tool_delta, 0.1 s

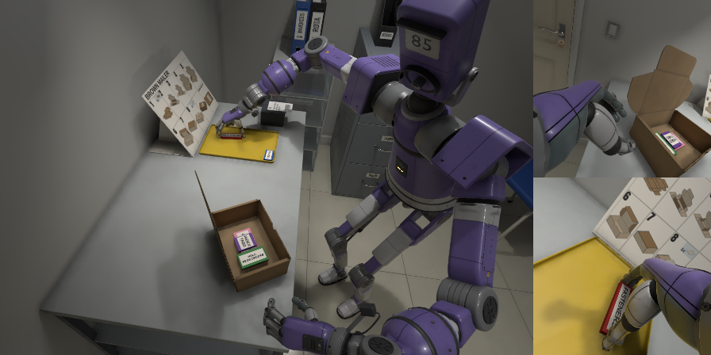R -124 788 1044, -2 100 0, -100 -2 -2, 93, tips 14 -8 124, 24 100 126, 7 100 125, -10 41 58. L 70 664 257, -26 59 76, 96 14 22, 40, tips 15 -19 125, 22 -75 125, 4 -74 125, -13 -75 122. Base. Camera 805, 3 71 70, 100 -4 0

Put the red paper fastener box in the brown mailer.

R501500493500500500485t500510502i500495501m500495500r500500499 L500500500500500500501t500500500i500500500m500501500 B500500500
